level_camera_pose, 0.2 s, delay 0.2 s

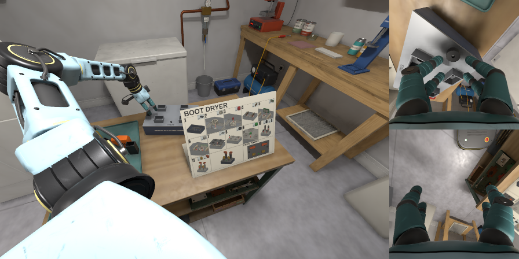R 414 288 -9, 0 100 0, -74 0 67, 112, tips 19 -66 131, 19 66 131, -19 66 131, -19 -66 131. L -238 489 590, 21 97 16, -61 0 79, 39, tips 19 27 131, 19 -27 131, -19 -27 131, -19 27 131. Base. Head 42 48. Camera 602, 0 75 67, 100 0 0
R604572248500600500426500567112t500500500i500500500m500500500r500500500 L441622398521597516439500579039t500500500i500500500m500500500r500500500 B500500500 E500500

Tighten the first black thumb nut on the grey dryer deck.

L439622398513597522414500551039
